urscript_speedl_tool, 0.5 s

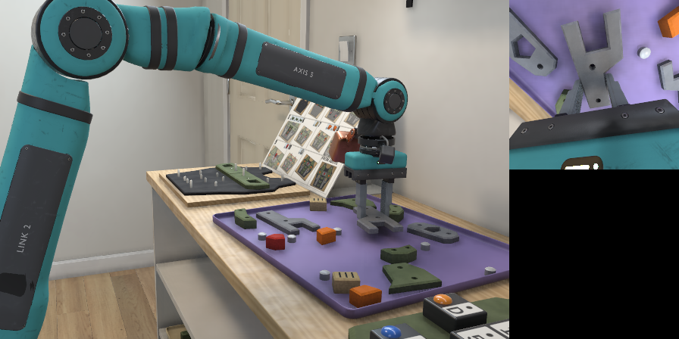R 235 300 1004, 0 100 0, -97 0 -23, 39. Base. Camera 333, 0 21 98, 100 0 0

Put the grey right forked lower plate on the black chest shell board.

speedl(in_tool([-0.152, 0.125, -0.090, 0.00, 0.01, -0.62]), a=5)
rq_move(190)
set_base([0.000, 0.000, 0.000])
